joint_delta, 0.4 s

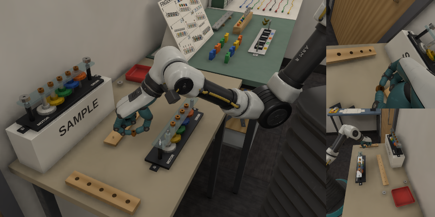R joints 19 6 106 2 -86 5, 521 -266 104, 1 0 -100, 100 -8 1, 4, tips 18 33 106, 19 59 108, 6 45 62, -10 42 56, -22 42 51. Torso joints 371. Base. Camera 605 302 608, -23 -77 -59, -96 28 0

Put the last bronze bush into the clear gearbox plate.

R380568648555470546496t500502498i500495497m500499501r499500500l501499501 B500500500
